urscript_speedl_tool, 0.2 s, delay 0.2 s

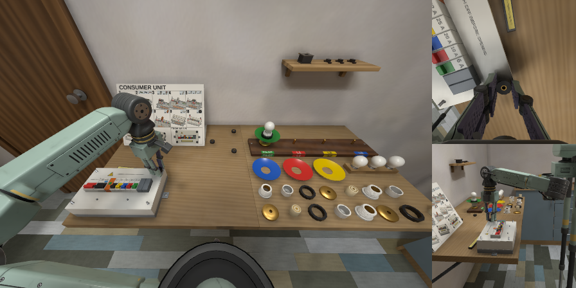R -215 424 338, 0 100 1, 33 0 94, 24. Base. Head 0 42. Camera 512, 0 67 74, 100 0 0

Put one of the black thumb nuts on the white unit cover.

speedl(in_tool([-0.001, -0.001, 0.001, 0.02, -0.03, 1.77]), a=5)
rq_move(254)
set_base([0.000, 0.000, 0.00])
set_head([0.00, 0.00])
